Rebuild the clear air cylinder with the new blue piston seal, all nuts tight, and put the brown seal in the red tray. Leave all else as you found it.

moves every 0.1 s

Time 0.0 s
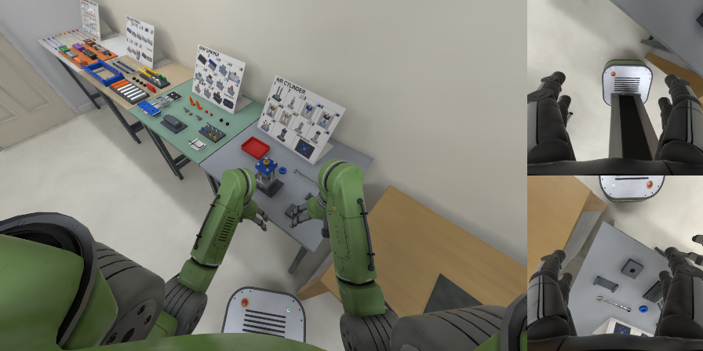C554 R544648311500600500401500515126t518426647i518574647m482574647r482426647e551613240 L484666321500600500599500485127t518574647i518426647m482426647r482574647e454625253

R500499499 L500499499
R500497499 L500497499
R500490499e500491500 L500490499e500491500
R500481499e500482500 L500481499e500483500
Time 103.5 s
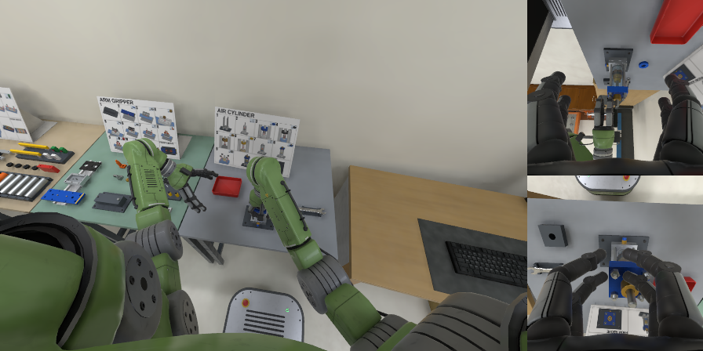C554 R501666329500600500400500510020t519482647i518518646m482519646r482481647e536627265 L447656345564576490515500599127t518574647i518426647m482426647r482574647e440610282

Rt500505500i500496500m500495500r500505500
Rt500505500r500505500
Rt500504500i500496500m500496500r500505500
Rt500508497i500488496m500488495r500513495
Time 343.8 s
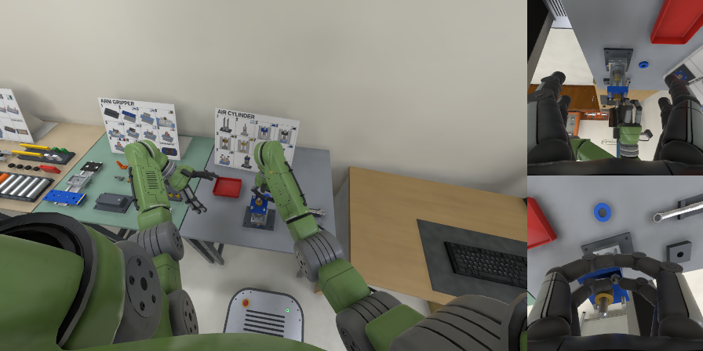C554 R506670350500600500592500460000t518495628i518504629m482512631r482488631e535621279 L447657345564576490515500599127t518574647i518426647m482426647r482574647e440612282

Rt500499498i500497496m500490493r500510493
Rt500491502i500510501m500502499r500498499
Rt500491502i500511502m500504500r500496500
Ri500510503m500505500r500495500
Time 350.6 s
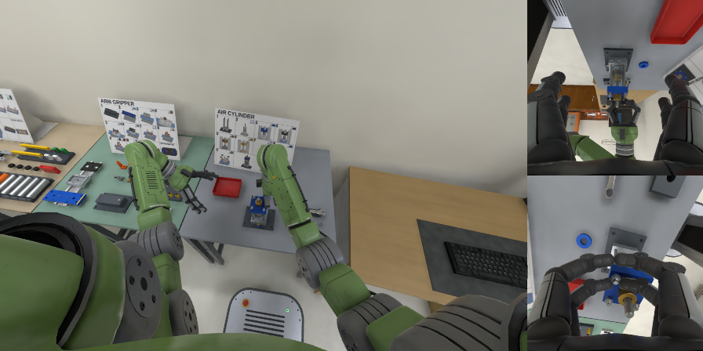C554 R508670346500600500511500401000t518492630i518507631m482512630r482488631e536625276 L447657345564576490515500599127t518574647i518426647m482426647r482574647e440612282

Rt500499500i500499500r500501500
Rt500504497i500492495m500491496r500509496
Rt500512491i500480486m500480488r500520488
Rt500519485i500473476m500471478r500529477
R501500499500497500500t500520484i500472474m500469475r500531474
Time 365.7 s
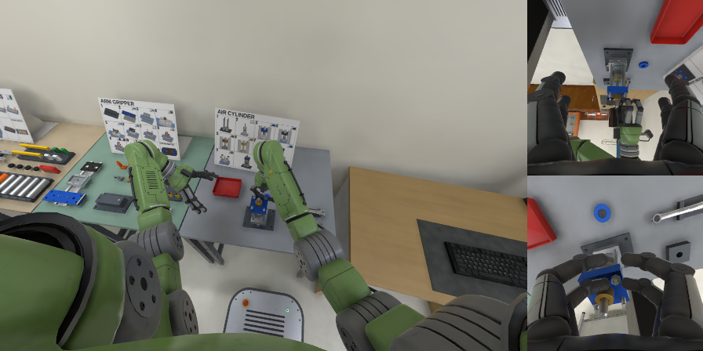C554 R506670350500600500591500459014t518484631i518515631m482516630r482484630e534620279 L447657345564576490515500599127t518574647i518426647m482426647r482574647e440612281

R505499496500529501500
R507499495500543500500
R506499493500548500500
R505499493500549500500
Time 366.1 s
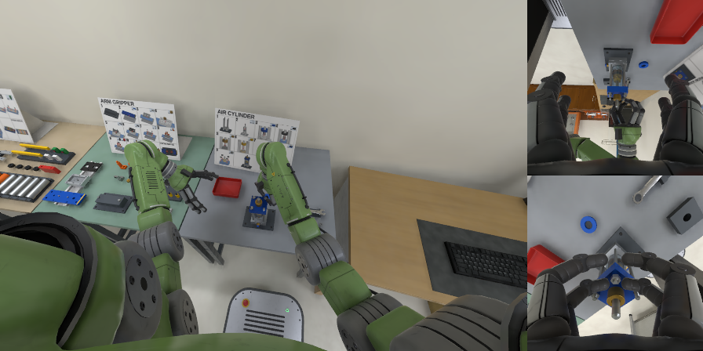C554 R507670348500600500559500419015t518484631i518515631m482516630r482484630e535622277 L447657345564576490515500599127t518574647i518426647m482426647r482574647e440612281

R504500492500548500500
R502499493500538500500
R501499495500519500500
hold
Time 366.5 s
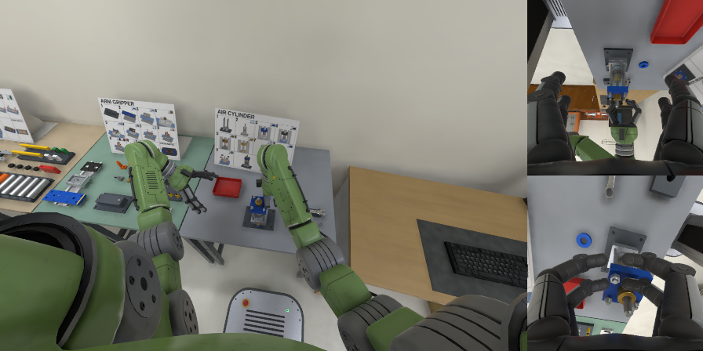C554 R508670346500600501511501401015t518484631i518515631m482516630r482484630e536625275 L447657345564576490515500599127t518574647i518426647m482426647r482574647e440612282

R501500499
R501500499499500500500
hold
hold
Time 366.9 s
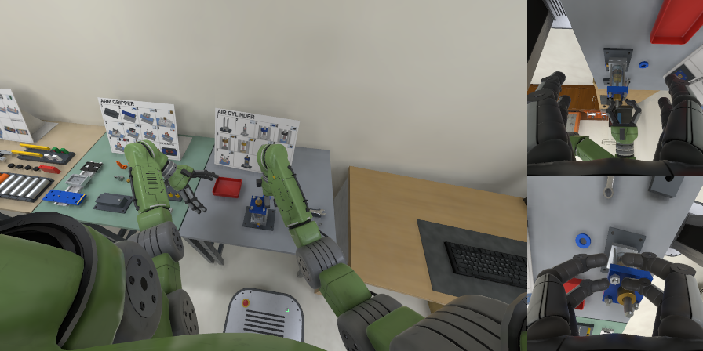C554 R508670346500600500511500401015t518484631i518515631m482516630r482484630e536625276 L447657345564576490515500599127t518574647i518426647m482426647r482574647e440612282

Rt500505500i500495500m500495500r500505500
R500499499
Rt500505500i500495500m500495500
Rt500504500i500495500m500495500r500505500
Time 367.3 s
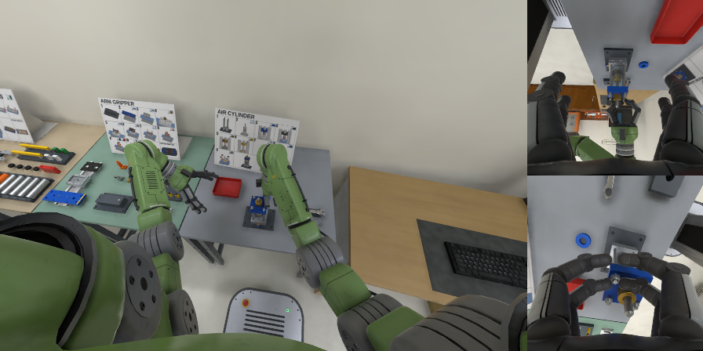C554 R508670346500600500511500401006t518489631i518511631m482512631r482488631e536625276 L447657345564576490515500599127t518574647i518426647m482426647r482574647e440612282

Rt500503500i500495500m500499500r500500501
Rt500504500i500495500m500500499r500500499
R501500499t500504500i500496500m500500499r500500499
Rt500500499i500499499m500498499r500502499
Rt500504496i500491494m500490495r500510495
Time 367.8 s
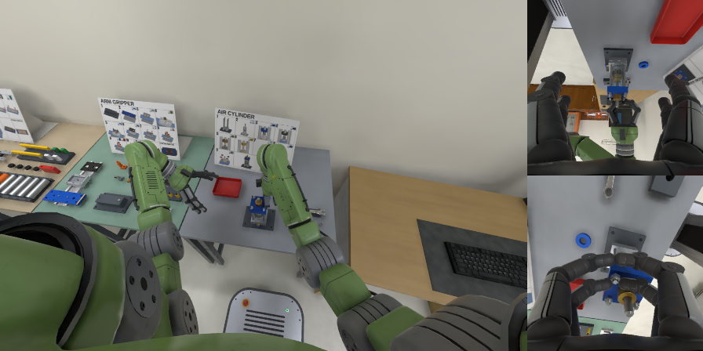C554 R508670346500600500511500401000t518493631i518507632m482512631r482488631e536625276 L447657345564576490515500599127t518574647i518426647m482426647r482574647e440612282

Rt500511490i500481485m500479487r500520487
Rt500518485i500473476m500470476r500529476
Rt500518485i500473476m500469474r500531474
R501499501501490500500
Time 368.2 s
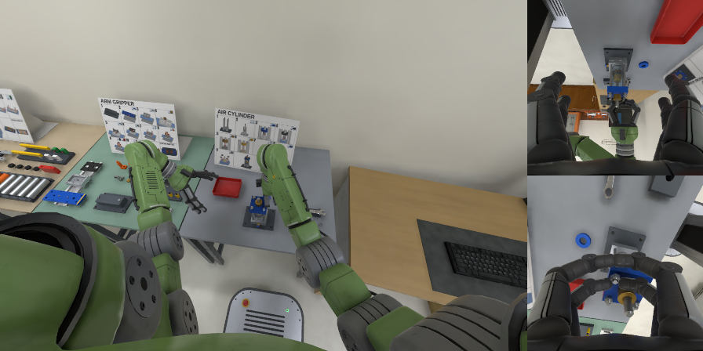C554 R508670346500600500512500401000t518494629i518504629m482512631r482488631e536625276 L447657345564576490515500599127t518574647i518426647m482426647r482574647e440612282

R500499504501471500500
R498499505500457500500
R497499506500452500500
R496500505500451500500
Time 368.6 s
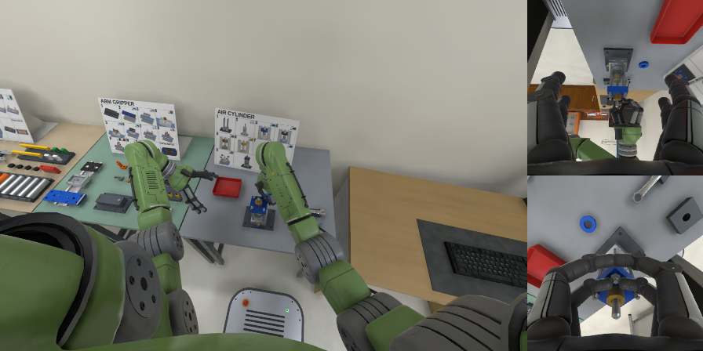C554 R507670348500600500566500425000t518494629i518504629m482512631r482489631e535622278 L447657345564576490515500599127t518574647i518426647m482426647r482574647e440612282

R495500504501452500500
R496500503501462500500m500468473
R498500501500480501500
hold
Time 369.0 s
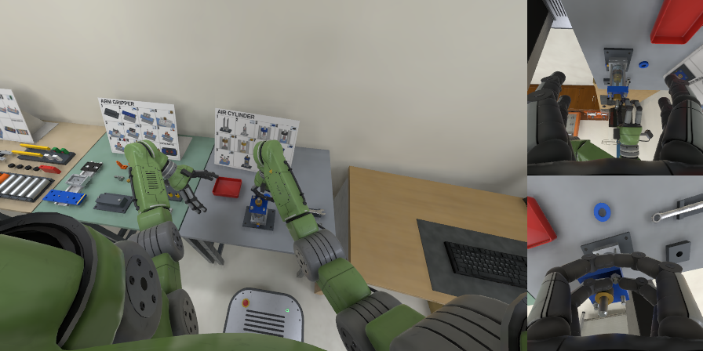C554 R505670350500600500592500461000t518494629i518504629m482512631r482488631e534620279 L447657346564576490515500599127t518574647i518426647m482426647r482574647e440612282

hold
R501500500501501500500
hold
hold
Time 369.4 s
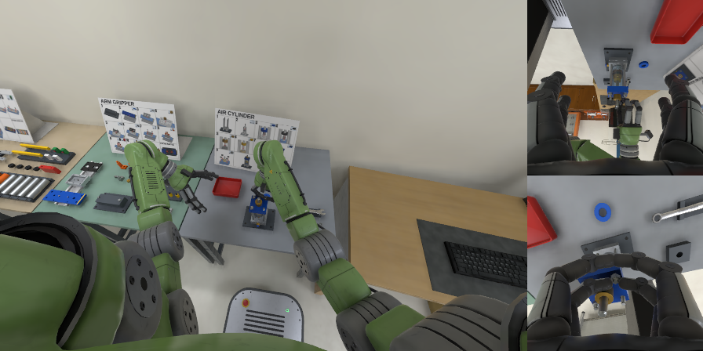C554 R505670350500600500592500461000t518494629i518504629m482512631r482488631e534620279 L447657346564576490515500599127t518574647i518426647m482426647r482574647e440612282

Rt500515488i500476480m500471477r500529477
Rt500506495i500489491m500482488r500518488
Rt500495500i500505499m500497497r500502497
Rt500490502i500512502m500503500r500496500
Rm500504499r500495499
Rm500504500r500495501
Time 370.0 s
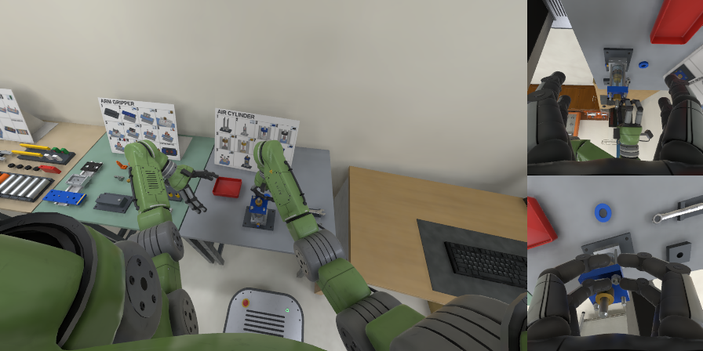C554 R505670350500600500592500461007t518488630i518510629m482513630r482488630e534620279 L447657346564576490515500599127t518574647i518426647m482426647r482574647e440612282

Ri500503501
Rm500501500r500500501
R502499497500511500500
R505499495500529500500m500499500
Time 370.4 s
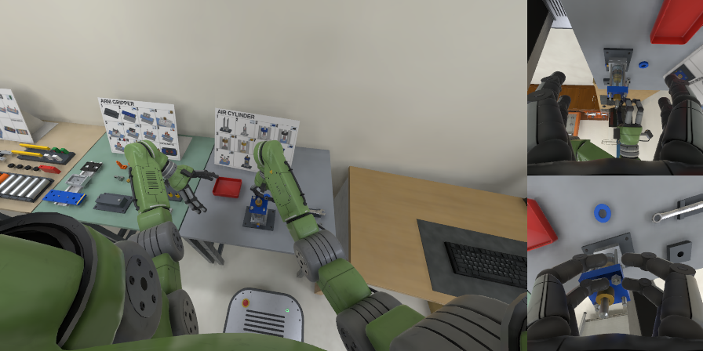C554 R505670350500600500591500459015t518484631i518515631m482516630r482484631e534620278 L447657345564576490515500599127t518574647i518426647m482426647r482574647e440612281

R507499494500543500500
R507500494500548500500
R505499494500549500500
R503500492500549500500
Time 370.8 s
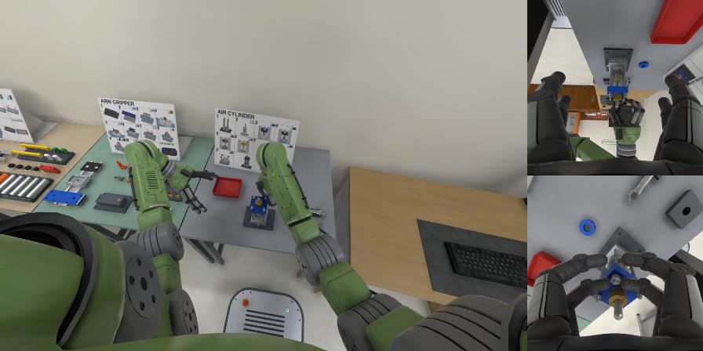C554 R508670347500600500544500410015t518484631i518515631m482515630r482485631e536623277 L447657345564576490515500599127t518574647i518426647m482426647r482574647e440612282

R502499493500538500500
R501500495499519500500
hold
hold
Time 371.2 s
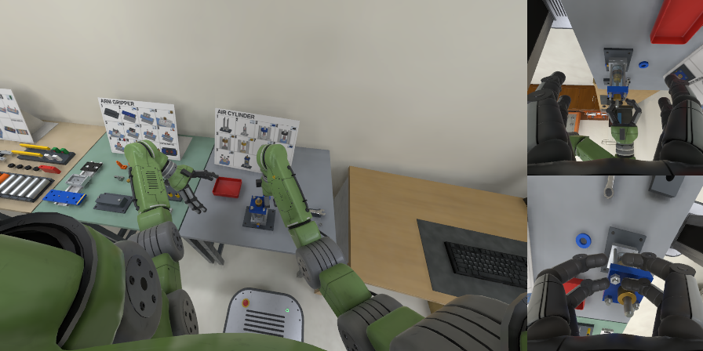C554 R508670346500600500511500401015t518484631i518515631m482515630r482485631e536625276 L447657345564576490515500599127t518574647i518426647m482426647r482574647e440612282

hold
R501499499t500505500i500495500m500495500r500506499
hold
Rt500505500i500495500
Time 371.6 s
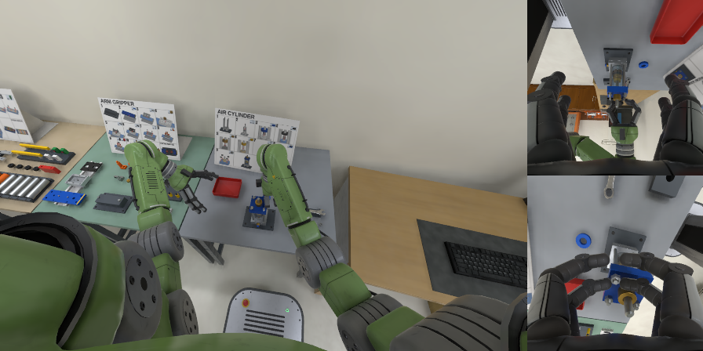C554 R508670346500600500511500401008t518488631i518512631m482512630r482488631e536625276 L447657345564576490515500599127t518574647i518426647m482426647r482574647e440612282

Rt500504500i500495500r500501500
Rt500503500i500495500m500501500r500500499
Rt500504500i500495500m500501500r500500499
Rt500504500i500496500m500501500
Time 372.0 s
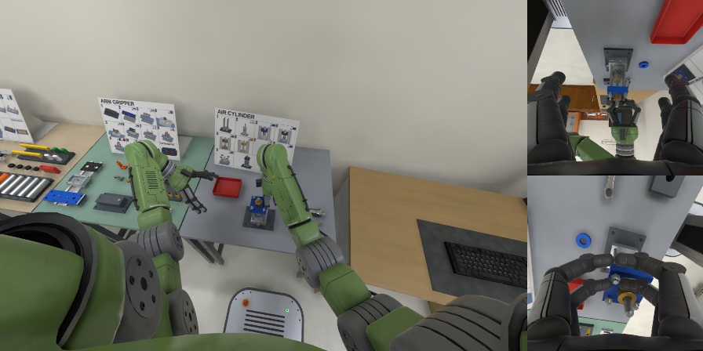C554 R508670346500600500511500401000t518492631i518507631m482513631r482488630e536625276 L447657345564576490515500599127t518574647i518426647m482426647r482574647e440612282

Rt500504500m500499500
R501499499t500504496i500491494m500491495r500508496
Rt500511490i500480485m500480487r500519488
Rt500511491i500480485m500480487r500520488
Rt500512492m500479487r500521487
R501499500501490500500t500512491i500480485m500478486r500521486
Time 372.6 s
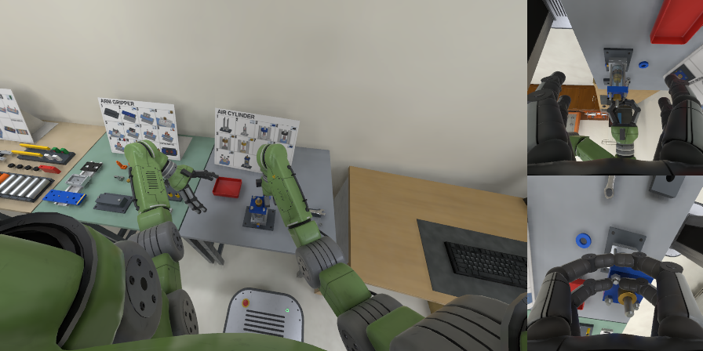C554 R508670346500600500512500401000t518494630i518505630m482512631r482489630e536625276 L447657345564576490515500599127t518574647i518426647m482426647r482574647e440612282

R500499503501472500500m500477485r500522485
R498500505500457500500t500513490i500479484m500477484
R497500506500452500500i500478483m500476483r500523484
R496499505500451500500t500514490r500524483
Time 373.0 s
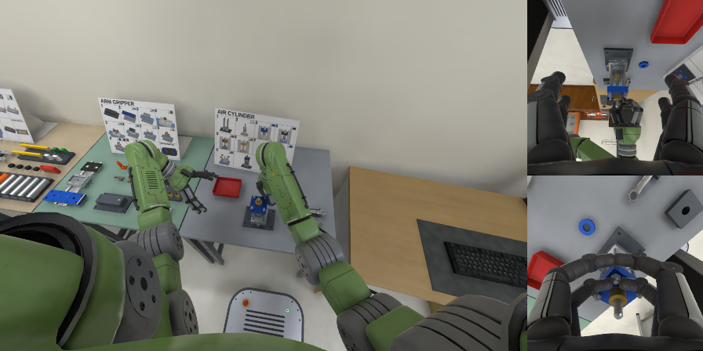C554 R507670348500600500559500420000t518494630i518505630m482512631r482489631e535622278 L447657345564576490515500599127t518574647i518426647m482426647r482574647e440612282

R495499504501451500500t500514489i500477482m500475482r500524482
R496499503501462500500t500515488i500477481m500474481r500525481
R499499501500481500500i500476480r500525481
Rm500473479r500526480
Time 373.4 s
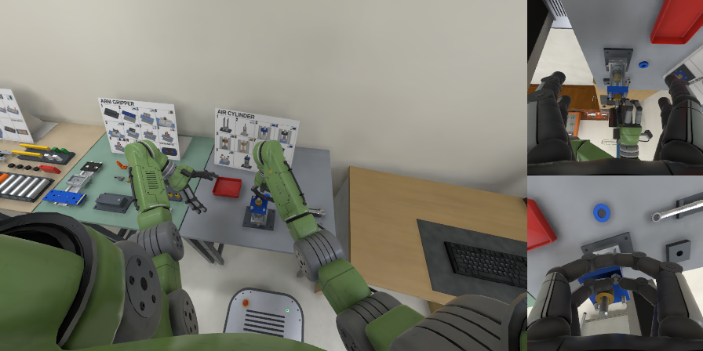C554 R505670350500600500592500460000t518494630i518505630m482512631r482489631e534620279 L447657345564576490515500599127t518574647i518426647m482426647r482574647e440612282

Rt500516487i500475479r500527479
Ri500474478m500472478
Rt500514488i500477481m500474481r500525481
Rt500505495i500490491m500484490r500515490
Rt500494500i500505499m500498498r500501498
Rt500490502i500512501m500503500r500496500
